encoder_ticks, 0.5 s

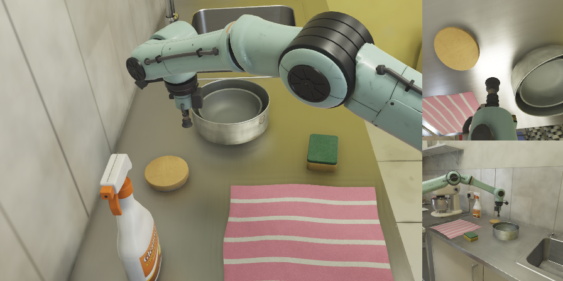R joints 27 63 -10 50 10 68 -36, 852 -502 97, 0 0 -100, 0 -100 0, 40. Camera 693 283 710, 11 -76 -64, -99 -7 -8
2360,2769,1929,2614,2167,2817,1636,40

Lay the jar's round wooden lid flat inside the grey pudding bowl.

2278,2794,1910,2617,2191,2792,1699,40
